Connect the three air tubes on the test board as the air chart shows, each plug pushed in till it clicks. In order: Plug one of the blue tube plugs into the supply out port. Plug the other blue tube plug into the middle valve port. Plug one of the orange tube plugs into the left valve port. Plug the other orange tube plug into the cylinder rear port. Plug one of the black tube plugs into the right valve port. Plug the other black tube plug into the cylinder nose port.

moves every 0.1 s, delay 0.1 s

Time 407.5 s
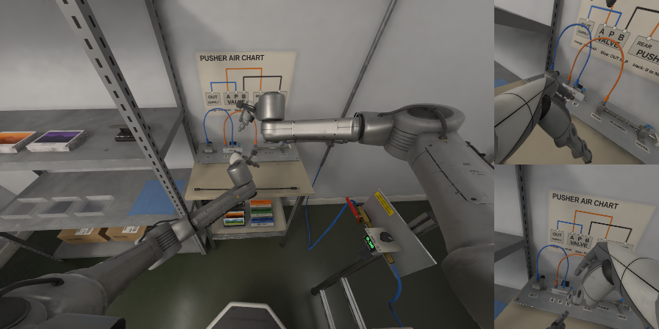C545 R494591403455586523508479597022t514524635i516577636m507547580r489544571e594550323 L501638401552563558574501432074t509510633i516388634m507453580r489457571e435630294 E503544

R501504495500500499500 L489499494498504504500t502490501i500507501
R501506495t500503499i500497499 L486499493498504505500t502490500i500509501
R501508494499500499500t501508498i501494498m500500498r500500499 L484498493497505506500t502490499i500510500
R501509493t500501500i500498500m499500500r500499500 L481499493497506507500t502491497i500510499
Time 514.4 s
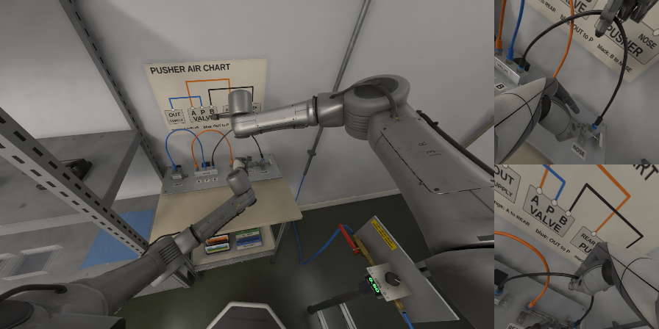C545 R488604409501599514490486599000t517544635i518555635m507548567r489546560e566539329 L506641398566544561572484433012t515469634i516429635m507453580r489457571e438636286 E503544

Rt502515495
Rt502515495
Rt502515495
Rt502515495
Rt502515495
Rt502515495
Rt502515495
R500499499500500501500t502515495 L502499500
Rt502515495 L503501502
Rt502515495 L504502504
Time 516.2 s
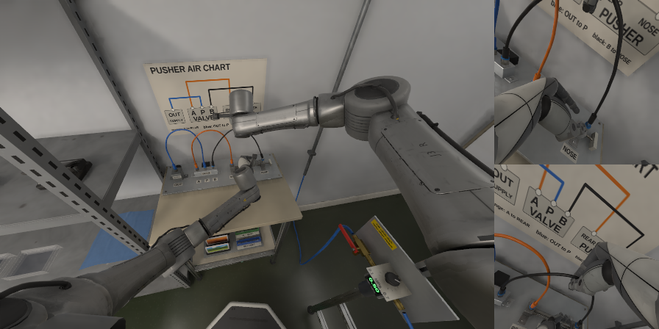C545 R488604409498599513491487599000t517544635i518555635m507548567r489546560e567540329 L512645406566545560572484433012t515469634i516429635m507453580r489457571e445633290 E503544

Rt502515495 L508498508
Rt502515495 L507498507
Rt502515495 L507497506
R500498498t502515495 L505497505
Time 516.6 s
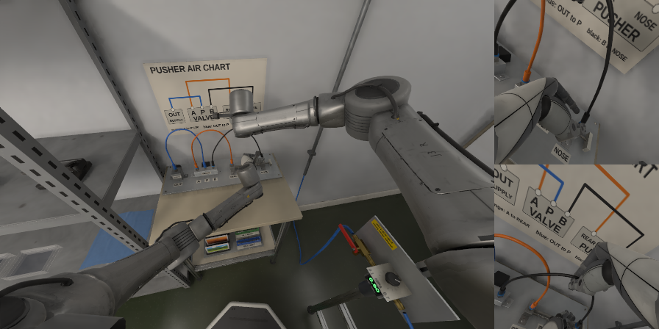C545 R488604409498599513491487599000t517544635i518555635m507548567r489546560e567540329 L516644410566545560572484433012t515469634i516429635m507453580r489457571e449630294 E503544

Rt502515495e497499500 L505497504
Rt502515495 L504497503
Rt502515495 L503496502
Rt502515495
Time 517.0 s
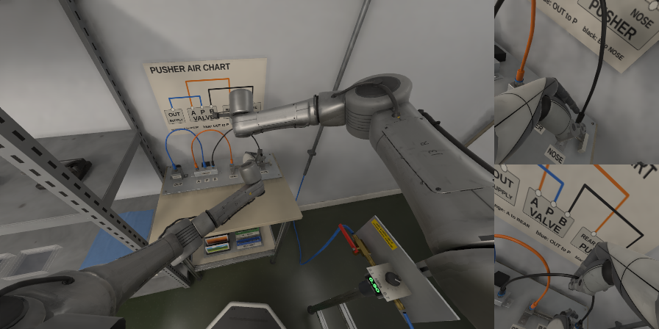C545 R488604409498599513490487599000t517544635i518555635m507548567r489546560e567539329 L517644412566545560572484433012t515469634i516429635m507453580r489457571e451629296 E503544

Rt502515495
Rt502515495
Rt502515495
Rt502515495
Rt502515495
Rt502515495
Rt502515495
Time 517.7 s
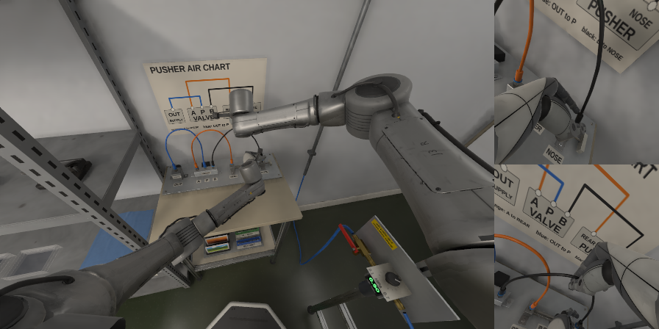C545 R488604409498599513490487599000t517544635i518555635m507548567r489546560e567539329 L518643412566545560572484433012t515469634i516429635m507453580r489457571e451628296 E503544

Rt502515495
Rt502515495
Rt502515495
Rt502515495 Lt500497500i500504500
Rt502515495 Lt501495500i501505500
Rt502515495 Li501506500
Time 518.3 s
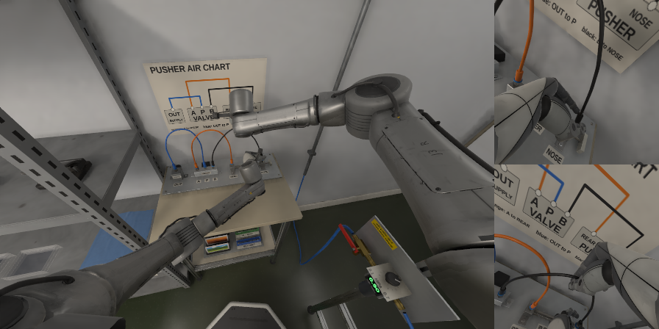C545 R488604409498599513490487599000t517544635i518555635m507548567r489546560e567539329 L518643412566545560572484433011t515469634i516430636m507453580r489457571e451628296 E503544

Rt502515495 Lt501496500i501506500
Rt502515495 Lt500496500i500505500
Rt502515495 Li500506500
Rt502515495 Lt500498499i500503499
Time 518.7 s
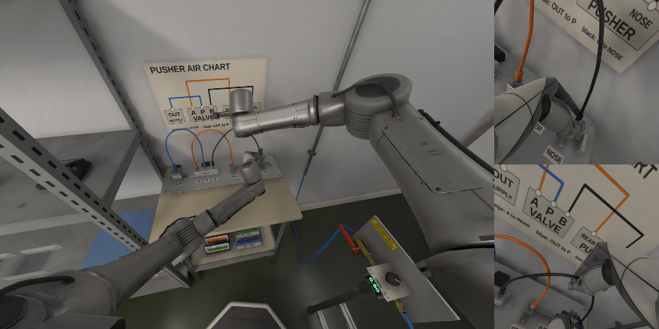C545 R488604409498599513490487599000t517544635i518555635m507548567r489546560e567539329 L518643412566545560572484433003t516464634i517437636m507453580r489457571e451628296 E503544

Rt502515495 Lt500494498i501507497m500500499r500500499
Rt502515495 Lt501489496i502510495m500500496r500500497
Rt502515495 Lt501488496i502510496
Rt502515495 Lt501489497i502510497m500500497r500500497
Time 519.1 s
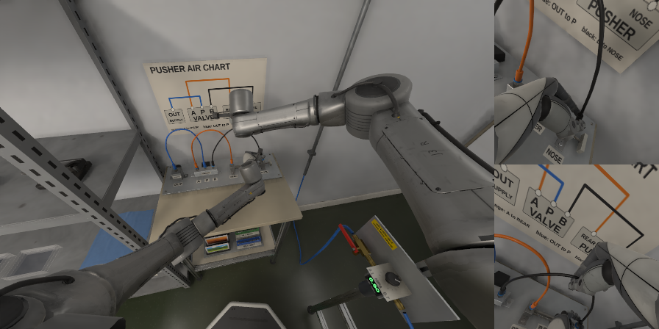C545 R488604409498599513490487599000t517544635i518555635m507548567r489546560e567539329 L518643412566545560572484433001t516463634i517439635m507453578r489457570e451628296 E503544

Rt502515495 Lt501489497m500500497r500500497
Rt502515495 Lt500490497m500500497r500500497
Rt502515495 Lt500490497m500500497r500499497
Rt502515495 Lt501490497i501511496m500500497r500499497
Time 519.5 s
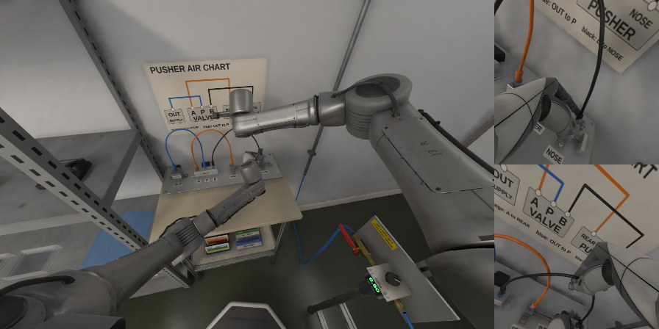C545 R488604409498599513490487599000t517544635i518555635m507548567r489546560e567539329 L518643412566545560572484433001t516462634i518439635m507453574r489457566e451628296 E503544

Rt502515495 Lt501490497m500500497r500499497
Rt502515495 Lt501490497m500500497r500499497
R500500498500500501500t502515495 Lt500495498i501505498m500499497
R501501499t502515495 L501498499500500502500t500496499i501504499m500499499r500499500
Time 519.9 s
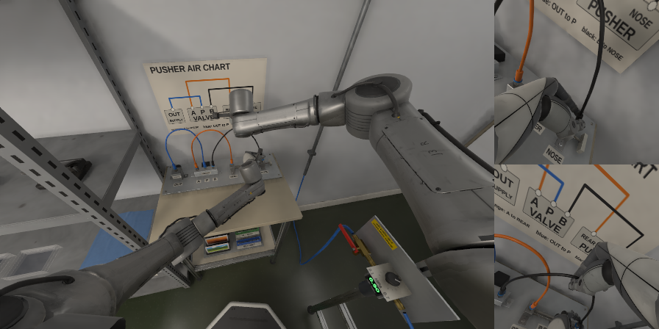C545 R488604409498599513490487599000t517544635i518555635m507548567r489546560e567539329 L518643412566545560572484433001t516463634i517439635m507453570r489455562e451628296 E503544

R502502499500500502500t502515495 L502498499500500505500t500495499m500500501r500500502
R502502499t502515495 L503498499499500507500t500495499m500501502
R502503498499500502500t502515495 L503498499499500507500t500495499m500501502r500500502
R502503499499500502500t502515495 L503497499499499507500
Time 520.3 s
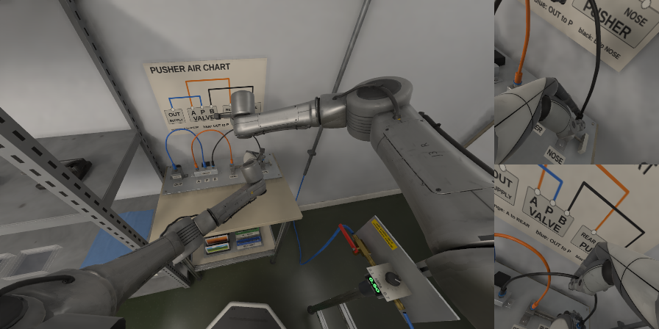C545 R488605409496599513491487599000t517544635i518555635m507548567r489546560e568540329 L518643412563549560573487433002t516463634i518438636m507452570r489455563e452627297 E503544

R502503499500500502500t502515495 L502498499499499508500
R502503499500500502500t502515495 L503498499498500508500
R502503499500500502500t502515495 L503498499499500507500
R502502499t502515495 L503498500499499506500
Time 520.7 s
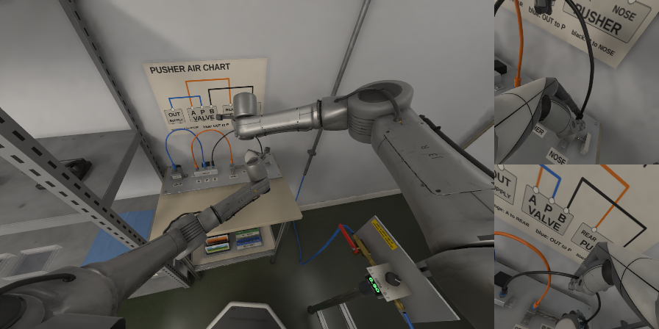C545 R489607409493599512491487599000t517544635i518555635m507548567r489546560e570542329 L519643412557557559575494434002t516463634i518438636m507453571r489455564e455625299 E503544

R502502499500500501500t502515495 L502499500499499505500
R501502498500500502500t502515495 L502499499499500505500
R501502498t502515495 L501500499499500504500
R501502499500500501500t502515495
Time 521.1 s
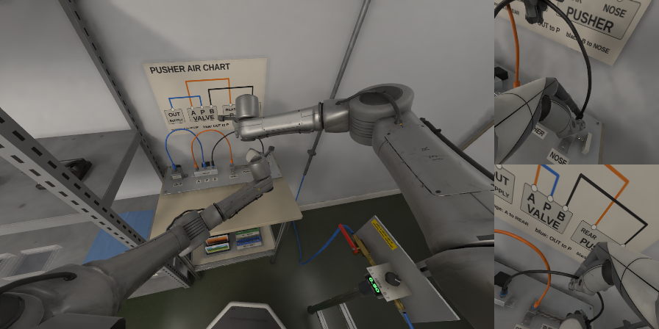C545 R489608409491599512491487599000t517544635i518555635m507548567r489546560e571543329 L520643412552562559575499434001t516463634i518438636m507453571r489455564e457624301 E503544

Rt502515495 L500501499500500501500
R500501499500500501500t502515495
Rt502515495 L500501499i500505498m500500501
R501500498t502515495 L500501499t501494498i501506498m500499500
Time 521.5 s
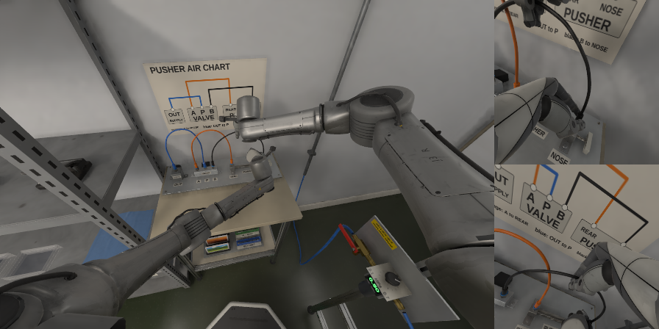C545 R489609409489599512492487599000t517544635i518555635m507548567r489546560e572544329 L520643413550564559575501434001t516463634i518438636m507453571r489455564e457623301 E503544

Rt502515495 Lt501492498i501507498m500499499r500500499
Rt502515495 Lt501491497i501508497m500499498r500499498
Rt502515495 Lt501491497i501510497m500500497r500499497
Rt502515495 L499501499t502483494i503518493m500500499r500500499
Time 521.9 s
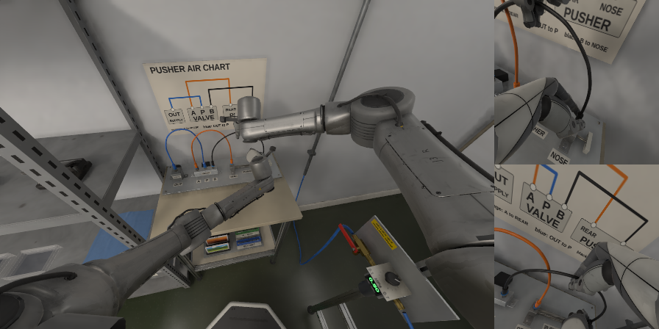C545 R490609409489599512492487599000t517544635i518555635m507548567r489546560e572545329 L520643413550563559575501434001t516462634i518438635m507452570r489454563e457623301 E503544

Rt502515495 L498500499t503472488i505527487e498497503
Rt502515495 L498500498t504470487i506529485m499500500
Rt502515495 Lt504470487i505529485m500500499r500499499
Rt502515495 L499501499t503473489i505526488
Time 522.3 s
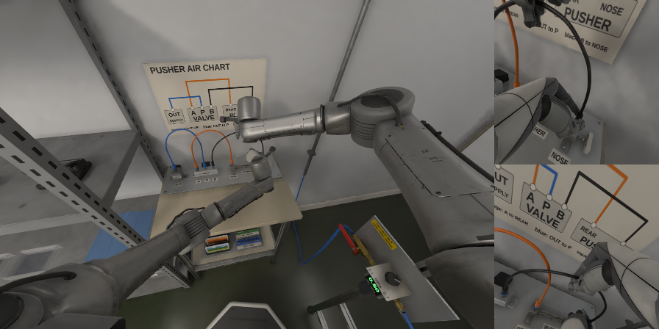C545 R490609409489599512492487599000t517544635i518555635m507548567r489546560e572545329 L520644412550563559575501434000t517462633i518440635m507452569r489454562e457623301 E503544

Rt502515495 L499502499t503471487i505528486
Rt502515495 L499503499t504470486i506529485
Rt502515495 L499504499t504470487
Rt502515495 L499505499t503471487
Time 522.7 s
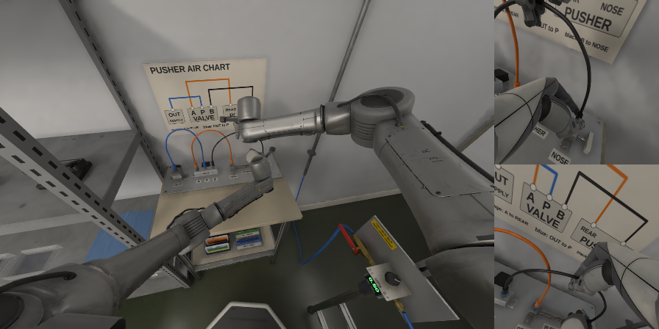C545 R490609409489599512492487599000t517544635i518555635m507548567r489546560e572545329 L520644412550563559575501434000t517461633i518439635m507452568r489453561e457623302 E503544

Rt502515495 L499505499t504471487
Rt502515495 L499505499t504470487
Rt502515495 L499506499t504470487
Rt502515495 L498507499t504471487
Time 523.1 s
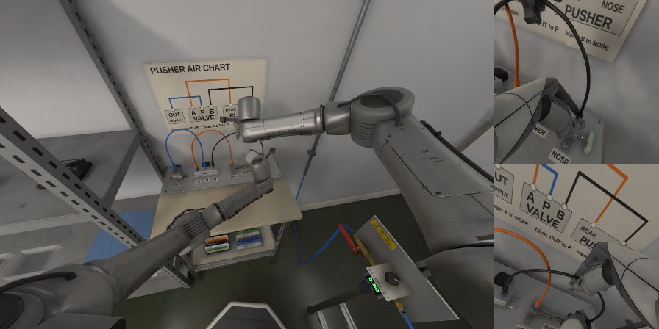C545 R490609409489599512492487599000t517544635i518555635m507548567r489546560e572545329 L520645413551563559575501434000t517461633i518439635m507452568r489453561e457623301 E503544

Rt502515495 L498508499t504471487
Rt502515495 L498509499t504471487
Rt502515495 L498509499t504471487
Rt502515495 L498510499t504471487
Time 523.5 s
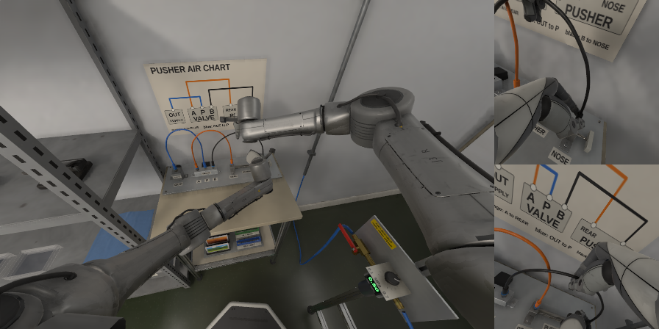C545 R490609409489599512492487599000t517544635i518555635m507548567r489546560e572545329 L520645413551563559575501434000t517461633i518439635m507452568r489453561e457624302 E503544

Rt502515495 Lt503471487i506530485
Rt502515495 Lt503471487
Rt502515495 Lt503471487
Rt502515495 Lt503471487
Rt502515495 Lt503471487
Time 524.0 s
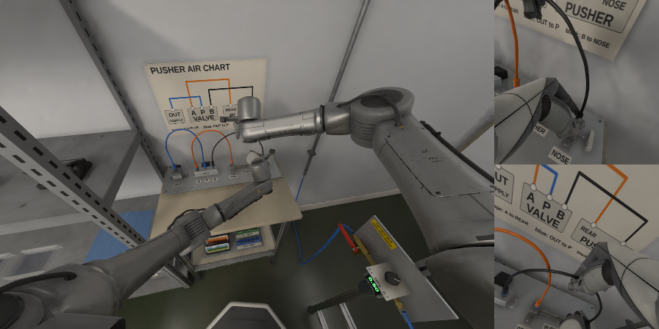C545 R490609409489599512492487599000t517544635i518555635m507548567r489546560e572545329 L520646413551563559575501434000t517461633i518439635m507452568r489453561e457624301 E503544

Rt502515495 Lt503471487
Rt502515495 L498505499t503471487
Rt502515495 L498504499t503471487
Rt502515495 L498502498t503471487
Rt502515495 L498501498t503471487
Rt502515495 L498500499t503471487
Rt502515495 L498498498t503471487
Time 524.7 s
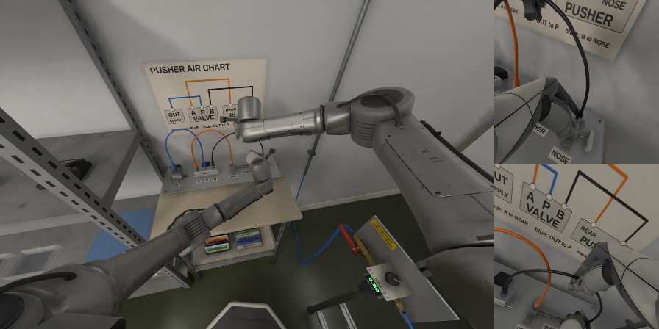C545 R490609409489599512492487599000t517544635i518555635m507548567r489546560e572545329 L520646412551563559575501434000t517461633i517439635m507452568r489453561e457624301 E503544

Rt502515495 L498497498t503470487
Rt502515495 L499499499t503471487
Rt502515495 Lt503470487
Rt502515495 Lt503470487
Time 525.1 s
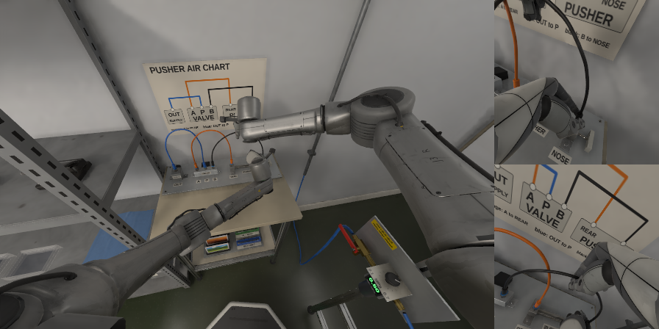C545 R490609409489599512492487599000t517544635i518555635m507548567r489546560e572544328 L520646412550564558575501434000t517461633i517439635m507452568r489453561e457624301 E503544

Rt502515495 Lt503470487
Rt502515495 Lt503470487
Rt502515495 Lt503470487
Rt502515495 Lt502475490i505526488
Rt501509496i502493497m500500502r500500502 L498499498t501489497i502511496
Rt499494499i499511502m500499506r500499506 Lt500501500i500499500
Rt498487499i498520501m500499511r500498509
Rt497480500i498521500r500499506
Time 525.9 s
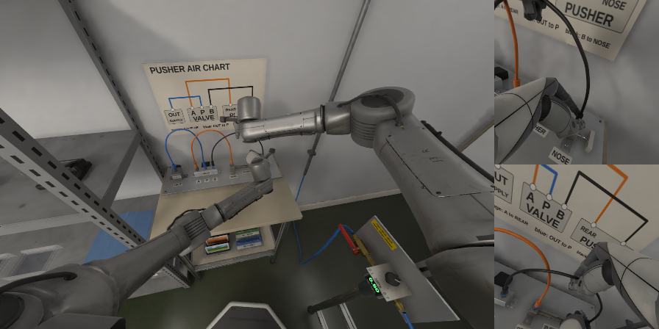C545 R490609409489599512492487599000t517544634i519557636m507548570r489546563e572545328 L520646412550564559575501434001t516463634i517439635m507452568r489453561e457624301 E503544

Rt497483500i498515499r500499505 Lt500500499i500500499
Ri499507499m500500502r500499503 Lt500501500i500498500
Rm500500502 Lt499505500i499493500m500500502r500501502
Lt499509500i499489500r500502505
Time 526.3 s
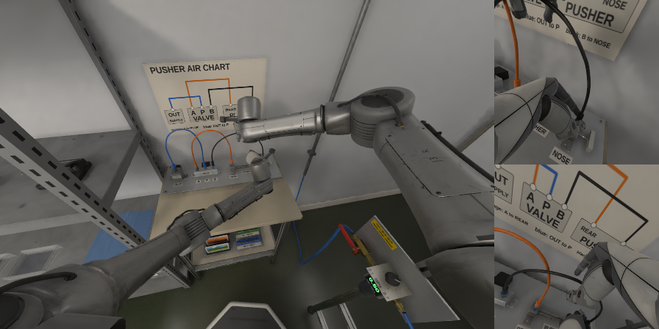C545 R490609409489599512492487599022t514524634i516578636m507547579r489544570e572545328 L520646412550564559575501434004t516465634i517437635m507452568r489453561e457624301 E503544

L500498499t498510500i499489500m499501507r500501506
Lt499506500m499501504r500501506
Lr500501505
Lm500500502r500502504
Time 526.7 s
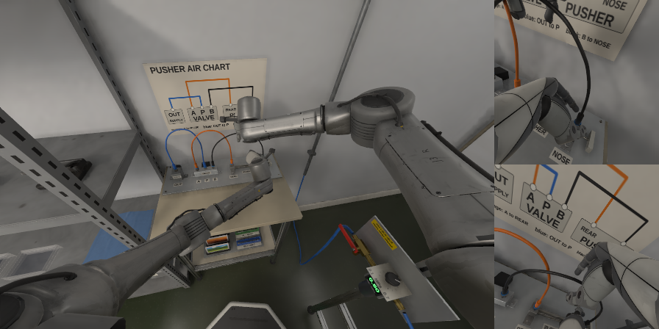C545 R490609409489599512492487599024t514523634i516579636m507547580r489543571e572545328 L520646412550564559575501434019t514474634i516425635m507453574r489455567e457624301 E503544

hold
Lm500500502
R500497498 Li500501500m500500502
R500494498 L498499498t500499500m500500502
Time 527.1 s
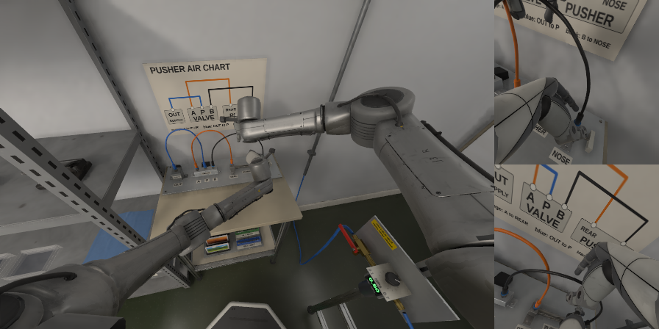C545 R490609409489599512492487599024t514523634i516579636m507547580r489543571e572545328 L520646412550564559575501434020t514475634i516424635m507453576r489457571e457624301 E503544

R500491499 L497499498m500500502
R501489499 L496499497m500500502
R501487498 L496499496m500500502
R501485497 L495499495m500500502
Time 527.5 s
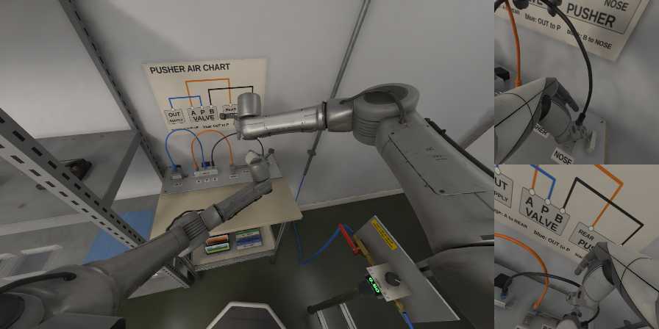C545 R490606409489599512492487599024t514523634i516579636m507547580r489543571e573543328 L519646412550564559575501434019t515474634i516424635m507453578r489457571e456624300 E503544

R502484497 L495499493
R502484496 L495498491
R502484495 L495498490
R502485494 L494497488
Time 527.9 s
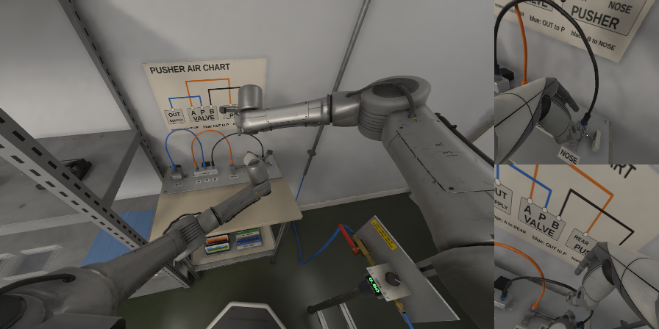C545 R491599408489599512492487599024t514523634i516579636m507547580r489543571e574539328 L517646409550564559575501434019t515474634i516424635m507454580r489457571e454626298 E503544

R502486492e503489498 L493496484
R503486488 L492494480
R503487483 L492492477e484507493
R505488479 L494490475e480504497
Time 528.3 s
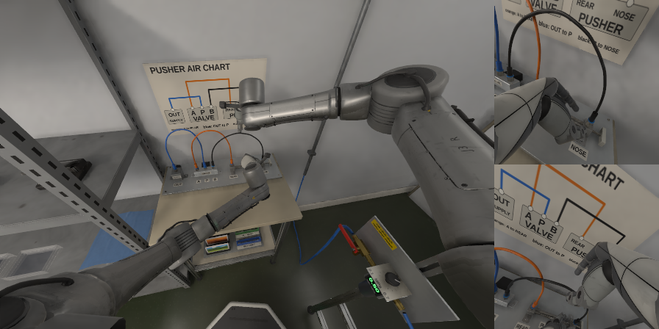C545 R492594404489599512492487599024t514523634i516579636m507547580r489543571e577534327 L514644402550564559575501434019t515474634i516424635m507454580r489457571e450630294 E503544

R505488478 L496491475e483504496
R507489478 L497492475
R508490477 L498493477
R510490476 L499492479e490502496
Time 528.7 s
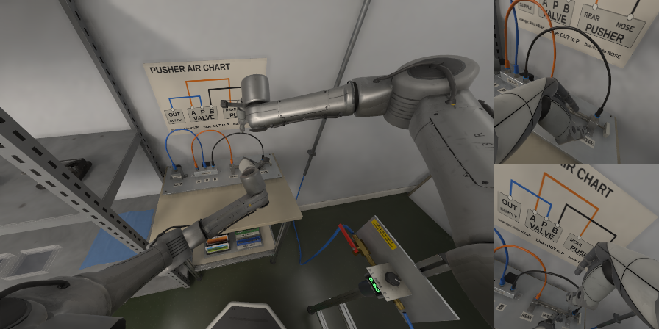C545 R495589396489599513492486599024t514523634i516579636m507547580r489543571e583530325 L512641392550563559575501434019t515474634i516424635m507454580r489457571e443633291 E503544

R511490476 L499493480e485498503
R511491476 L499494482
R511492479 L499495484e494501498
R510492481 L499496486
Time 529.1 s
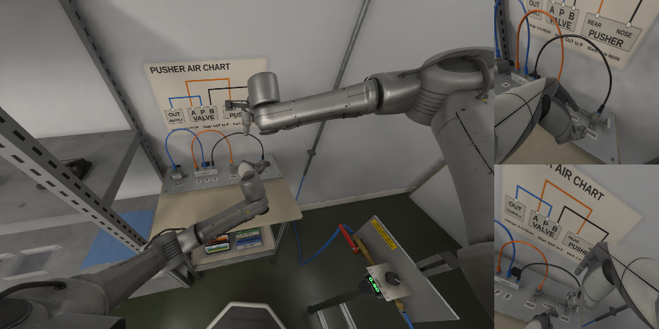C545 R499585386489599513492486599024t514523634i516579636m507547580r489543571e590527322 L511638384550563559575501434019t515474634i516424635m507454580r489457571e439634289 E503544

R508493483 L499496489
R506495487 L500497491
R504497492
hold
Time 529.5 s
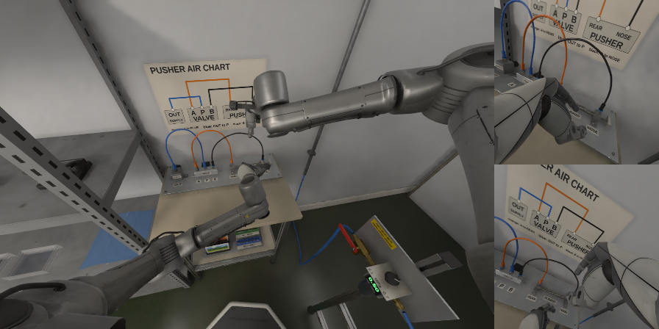C545 R502583380489599513492487599024t514523634i516579636m507547580r489543571e595525320 L511637380550564559575501434019t515474634i516424635m507454580r489457571e437635288 E503544

L500499499
hold
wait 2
R499499498
Re498498500
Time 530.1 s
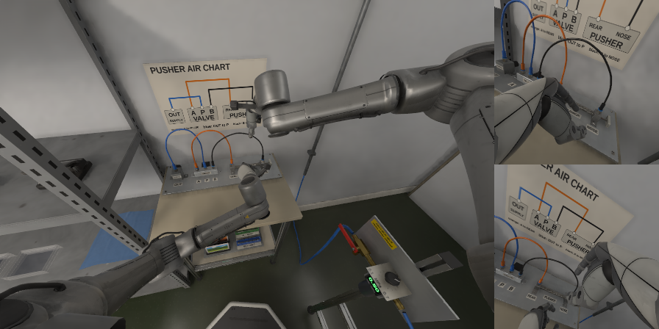C545 R503583380489599512492487599024t514523634i516579636m507547580r489543571e596525319 L511637380550564559575501434019t515474634i516424635m507454580r489457571e437635287 E503544

hold
hold
hold
hold
